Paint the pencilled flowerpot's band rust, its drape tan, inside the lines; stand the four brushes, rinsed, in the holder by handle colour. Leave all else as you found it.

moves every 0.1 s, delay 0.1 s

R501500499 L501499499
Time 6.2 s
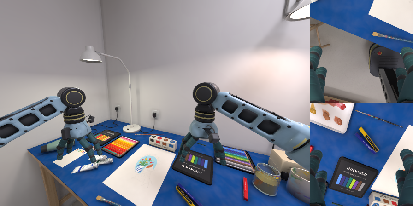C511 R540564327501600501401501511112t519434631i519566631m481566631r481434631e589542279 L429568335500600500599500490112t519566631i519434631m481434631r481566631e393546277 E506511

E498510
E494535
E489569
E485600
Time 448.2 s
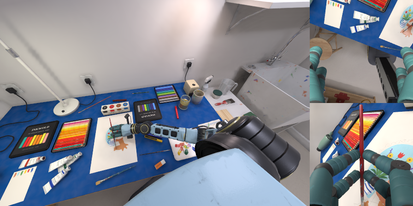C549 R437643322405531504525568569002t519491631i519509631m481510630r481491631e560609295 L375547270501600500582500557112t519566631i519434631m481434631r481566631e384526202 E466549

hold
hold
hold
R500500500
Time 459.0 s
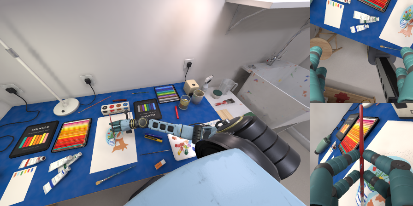C549 R434643330405531504525568569002t519491631i519509631m481510630r481491631e556608299 L375547269501600500582500557112t519566631i519434631m481434631r481566631e384526202 E466549

R500499501
hold
hold
hold
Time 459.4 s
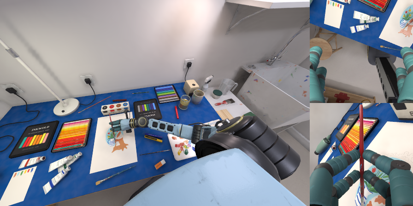C549 R434642331405531504525568569002t519491631i519509631m481510630r481491631e555608299 L375547269501600500582500557112t519566631i519434631m481434631r481566631e384526202 E466549

R502500501
R502499502
R501499503
R500499503
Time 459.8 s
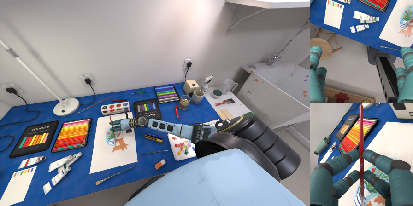C549 R434642331405531504525568569002t519491631i519509631m481510630r481491631e555608299 L375547269501600500582500557112t519566631i519434631m481434631r481566631e384526202 E466549

hold
R501500501
hold
hold
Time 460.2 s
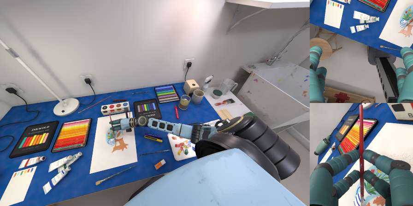C549 R434642332405531504525568569002t519491631i519509631m481510630r481491631e555608299 L375547269501600500582500557112t519566631i519434631m481434631r481566631e384526202 E466549

R501499500
hold
R501499501
R500499502
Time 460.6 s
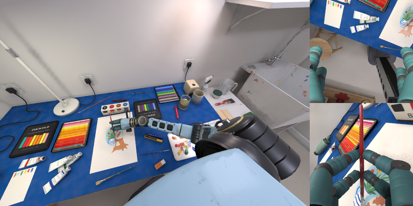C549 R434642332405531504525568569002t519491631i519509631m481510630r481491631e555608299 L375547269501600500582500557112t519566631i519434631m481434631r481566631e384526202 E466549

R500499504
R500498504
R500498504
hold
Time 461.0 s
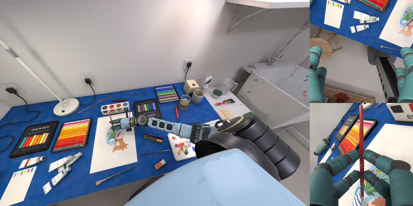C549 R434642333405531504525568569002t519491631i519509631m481510630r481491631e554608300 L375547269501600500582500557112t519566631i519434631m481434631r481566631e384526202 E466549

hold
hold
hold
R502500498
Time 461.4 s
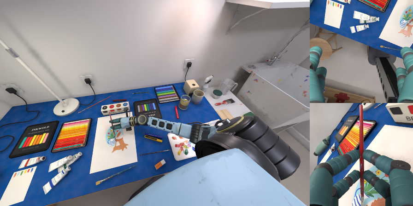C549 R433642334405531504525568569002t519491631i519509631m481510630r481491631e554608300 L375547269501600500582500557112t519566631i519434631m481434631r481566631e384526202 E466549

R502500496
R502501495e502498501
R502500494
R503500495
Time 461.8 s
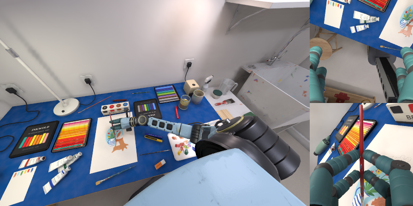C549 R434643333405531504526568569002t519491631i519509631m481510630r481491631e555608300 L375547269501600500582500557112t519566631i519434631m481434631r481566631e384526202 E466549

R503500495
hold
hold
R501499499
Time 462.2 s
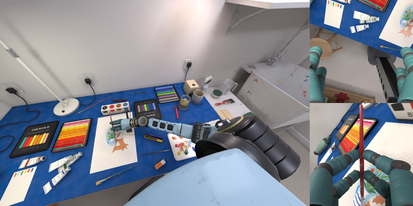C549 R434643332405531504525568569002t519491631i519509631m481510630r481491631e555608300 L375547269501600500582500557112t519566631i519434631m481434631r481566631e384526202 E466549

hold
hold
R501499498
R502499497
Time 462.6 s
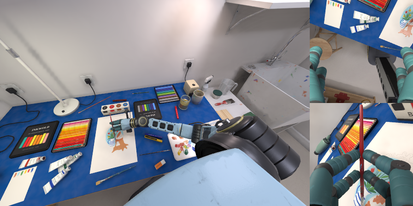C549 R434643331405531504525568569002t519491631i519509631m481510630r481491631e555608300 L375547269501600500582500557112t519566631i519434631m481434631r481566631e384526202 E466549

R502499496
R502499496
R502499496
R502498496
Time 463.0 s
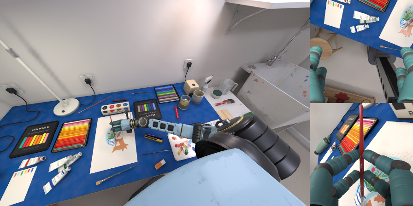C549 R435643330405531504526568569002t519491631i519509631m481510630r481491631e556608300 L375547269501600500582500557112t519566631i519434631m481434631r481566631e384526202 E466549

hold
R501499497
hold
hold
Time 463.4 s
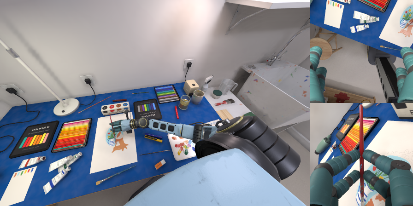C549 R435643330405531504526568569002t519491631i519509631m481510630r481491631e557608299 L375547269501600500582500557112t519566631i519434631m481434631r481566631e384526202 E466549

hold
R502499499
R503499498
R503499497
